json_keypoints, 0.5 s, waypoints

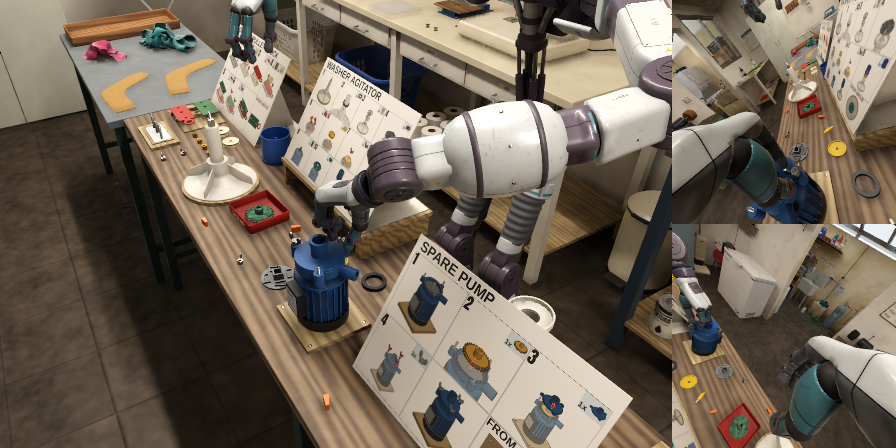R 652 -231 445, 0 0 -100, 95 32 0, 49, tips 21 23 153, 33 92 155, 9 93 154. L 739 190 204, 2 -8 -100, -26 96 -8, 8, tips 22 -38 153, 24 -78 155, 9 -53 92. Base. Camera 1249 901 879, -47 -66 -59, -81 59 -2
{"right": {"points": [651.4, -231.8, 564.7, 619.0, -242.5, 444.6, 684.2, -220.3, 444.8], "thumb": [21.5, 23.4, 152.9], "index": [33.5, 92.2, 154.8], "middle": [8.5, 93.0, 154.5]}, "left": {"points": [736.2, 199.8, 323.9, 735.3, 203.3, 203.2, 742.4, 176.8, 205.5], "thumb": [21.6, -38.1, 153.2], "index": [23.8, -78.5, 154.5], "middle": [8.8, -53.5, 91.8]}, "base": [0.0, 0.0, 0.000]}

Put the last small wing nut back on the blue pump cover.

{"right": {"points": [651.6, -231.5, 564.7, 619.1, -242.3, 444.6, 684.4, -220.0, 444.8], "thumb": [21.4, 22.7, 152.9], "index": [33.5, 92.8, 154.5], "middle": [8.5, 93.0, 154.4]}, "left": {"points": [741.6, 182.0, 374.1, 740.7, 185.8, 253.4, 749.2, 159.1, 255.7], "thumb": [21.7, -38.2, 153.2], "index": [23.8, -78.3, 154.5], "middle": [8.7, -54.6, 93.1]}, "base": [-0.1, 0.0, 0.000]}
